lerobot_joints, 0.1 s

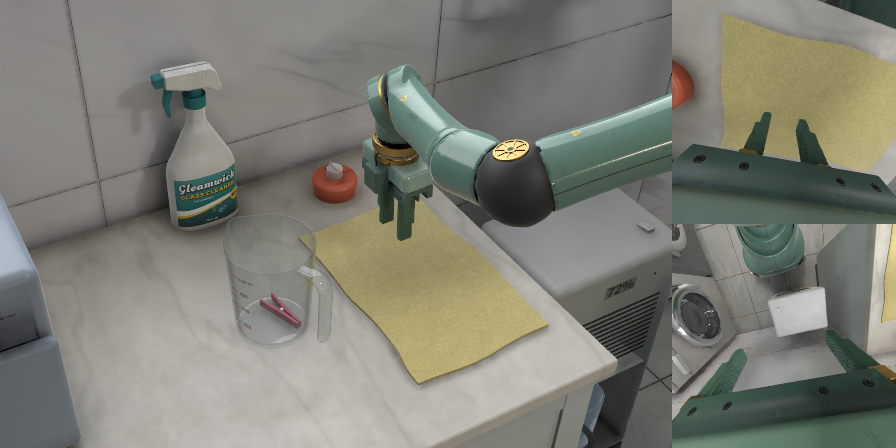R joints 126 12 -98 103 -93 100 -124, 377 6 1135, 0 0 -100, 0 100 0, 110. L joints 42 70 -46 87 106 -98 132, 428 497 864, -3 -2 -100, -100 -2 3, 36. Torso joints 338. Camera -478 1116 1750, 67 -39 -63, -49 -87 1
{"right_j1.pos": 125.8, "right_j2.pos": 12.2, "right_j3.pos": -97.6, "right_j4.pos": 103.0, "right_j5.pos": -93.3, "right_j6.pos": 100.0, "right_j7.pos": -123.7, "right_grip.pos": 100, "left_j1.pos": 42.4, "left_j2.pos": 70.5, "left_j3.pos": -46.5, "left_j4.pos": 87.3, "left_j5.pos": 105.6, "left_j6.pos": -97.9, "left_j7.pos": 132.5, "left_grip.pos": 33, "t1.pos": 338.4}

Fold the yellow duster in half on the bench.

{"right_j1.pos": 125.8, "right_j2.pos": 12.3, "right_j3.pos": -97.6, "right_j4.pos": 103.0, "right_j5.pos": -93.2, "right_j6.pos": 100.1, "right_j7.pos": -123.7, "right_grip.pos": 100, "left_j1.pos": 50.0, "left_j2.pos": 60.9, "left_j3.pos": -48.0, "left_j4.pos": 74.9, "left_j5.pos": 104.7, "left_j6.pos": -106.8, "left_j7.pos": 132.5, "left_grip.pos": 34, "t1.pos": 338.4}
